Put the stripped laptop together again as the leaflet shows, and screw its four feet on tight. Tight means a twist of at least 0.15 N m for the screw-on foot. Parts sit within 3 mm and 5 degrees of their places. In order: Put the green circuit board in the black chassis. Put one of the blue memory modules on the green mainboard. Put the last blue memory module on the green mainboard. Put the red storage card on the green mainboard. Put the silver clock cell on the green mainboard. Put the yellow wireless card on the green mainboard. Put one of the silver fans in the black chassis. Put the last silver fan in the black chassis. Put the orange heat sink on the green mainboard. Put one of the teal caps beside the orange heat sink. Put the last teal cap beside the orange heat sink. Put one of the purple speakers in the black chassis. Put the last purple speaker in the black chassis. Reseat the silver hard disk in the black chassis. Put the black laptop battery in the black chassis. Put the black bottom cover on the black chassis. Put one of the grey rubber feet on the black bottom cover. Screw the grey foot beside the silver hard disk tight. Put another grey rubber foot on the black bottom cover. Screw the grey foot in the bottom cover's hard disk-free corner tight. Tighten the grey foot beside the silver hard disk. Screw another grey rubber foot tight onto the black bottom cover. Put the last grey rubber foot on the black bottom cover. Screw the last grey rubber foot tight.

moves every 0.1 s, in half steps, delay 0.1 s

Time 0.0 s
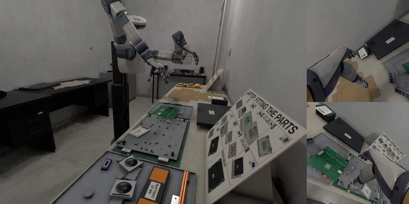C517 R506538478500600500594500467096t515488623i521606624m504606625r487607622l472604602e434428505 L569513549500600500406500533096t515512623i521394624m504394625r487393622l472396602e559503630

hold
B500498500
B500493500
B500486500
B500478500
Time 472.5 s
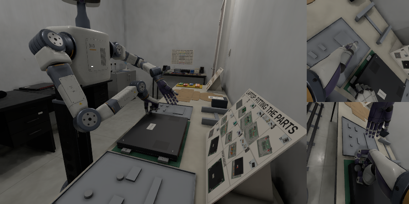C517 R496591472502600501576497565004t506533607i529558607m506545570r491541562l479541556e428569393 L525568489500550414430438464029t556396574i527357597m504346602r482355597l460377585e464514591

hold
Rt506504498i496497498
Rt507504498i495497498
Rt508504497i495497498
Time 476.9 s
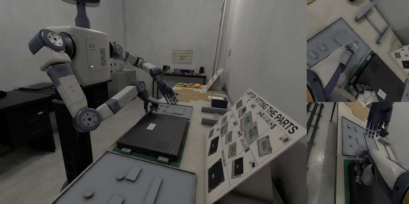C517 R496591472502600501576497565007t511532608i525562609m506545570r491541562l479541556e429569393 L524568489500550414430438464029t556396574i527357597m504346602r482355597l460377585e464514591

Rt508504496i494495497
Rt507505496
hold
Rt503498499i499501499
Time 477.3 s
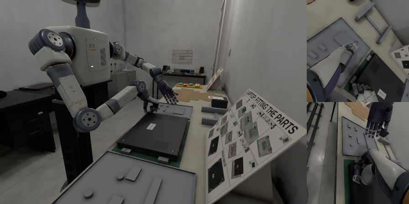C517 R496591472502600501576497565009t518530607i518563608m506545570r491541562l479541556e428569393 L525568489500550414430438464029t556396574i527357597m504346602r482355597l460377585e464515591

Rt502497499i499504499
Rt501497499i499505500
Rt497498500i502504500
Rt491500500i508500500
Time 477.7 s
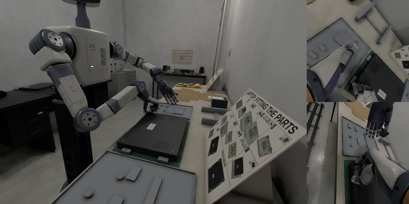C517 R496591473502600501576497565014t519527606i518567608m506545570r491541562l479541556e429569394 L525568489500550414430438464029t556396574i527357597m504346602r482355597l460377585e464515591

Rt487502500i512497500
Rt488503500i510495500
Rt494504500i504495500
Rt501506499i499493499
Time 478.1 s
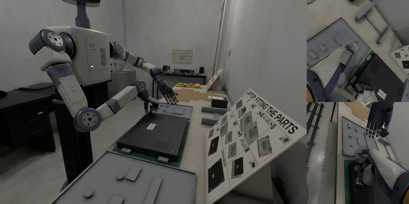C517 R496591472502600501576497565009t505530607i530563608m506545570r491541562l479541556e429569394 L525568489500550414430438464029t556396574i527357597m504346602r482355597l460377585e464514591

Rt505508499i496492498
Rt506507499
Ri497496499
Rt506504498i496497498
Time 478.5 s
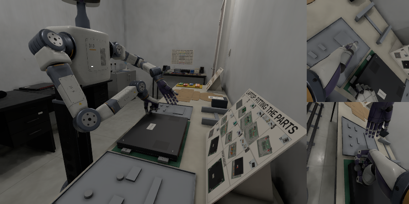C517 R496591472502600501576497565004t507533607i528559608m506545570r491541562l479541556e428569393 L525568489500550414430438464029t556396574i527357597m504346602r482355597l460377585e464514591

Rt507504498i495497498
Rt508504497i495497497
Rt509504497i495496497
Rt508504497i495495497
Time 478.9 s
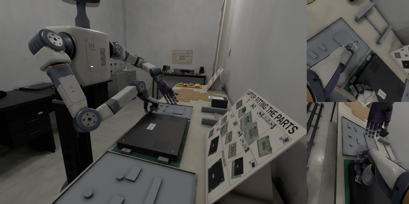C517 R496591472502600501576497565007t512532608i523562609m506545570r491541562l479541556e429569393 L524568489500550414430438464029t556396574i527357597m504346602r482355597l460377585e464515591

Rt508504497i496495497
Ri497494497
Rt504499499i498500500
Rt503498499i499503500
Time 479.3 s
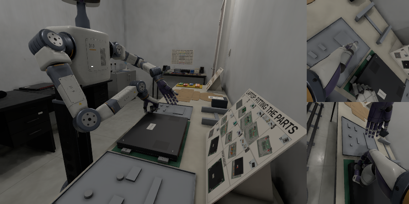C517 R496591472502600501576497565009t518530608i518563608m506545570r491541562l479541556e429569393 L525568489500550414430438464029t556396574i527357597m504346602r482355597l460377585e464515591

Rt502497499i499505500
Rt499497499i501504499
Rt494499500i506502500
Rt488501500i511498500
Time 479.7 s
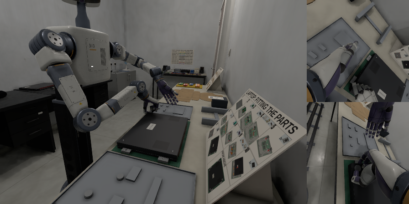C517 R496591472502600501576497565015t517527606i519568608m506545570r491541562l479541556e429569394 L525568489500550414430438464029t556396574i527357597m504346602r482355597l460377585e464515591

Rt487503500i512495500
Rt491504500i507495500
Rt498506500i501494499
Rt504508499i497493498
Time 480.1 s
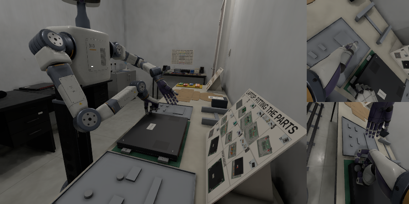C517 R496591472502600501576497565008t505531607i530562608m506545570r491541562l479541556e429569394 L525568489500550414430438464029t556396574i527357597m504346602r482355597l460377585e464514591

Rt505508498i495492497
Rt506505498i496495498
Rt506504498
Rt507504498i496497498
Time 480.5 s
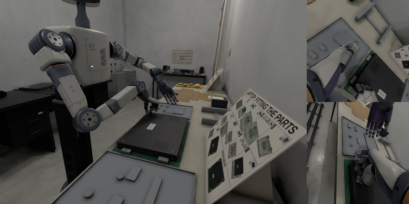C517 R496591472502600501576497565004t507533607i528559607m506545570r491541562l479541556e428569393 L525568489500550414430438464029t556396574i527357597m504346602r482355597l460377585e464514591

Rt508504498i496497498
Rt509503497i495497498
Rt509504497i494496498
Rt508504496i494495497
